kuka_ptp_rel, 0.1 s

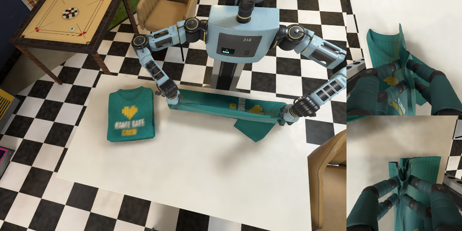R joints 77 70 -78 116 95 -100 -133, 374 -284 115, -22 0 -97, -97 0 22, 0, tips 18 -7 129, 19 9 129, -19 1 126, -19 -16 128. L joints 72 70 -72 116 -86 102 46, 375 291 116, -22 0 -98, 98 0 -22, 0, tips 19 7 130, 19 -8 130, -19 5 127, -19 20 129. Torso joints 660. Base. Camera 870 -95 1064, -39 -17 -91, -21 97 -10

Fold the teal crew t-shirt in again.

R: PTP_REL {A1 0.25, A2 -0.18, A3 0.19, A4 -0.26, A5 0.23, A6 -0.37, A7 -0.03}
L: PTP_REL {A1 0.25, A2 -0.25, A3 0.15, A4 -0.26, A5 0.18, A6 0.35, A7 0.02}
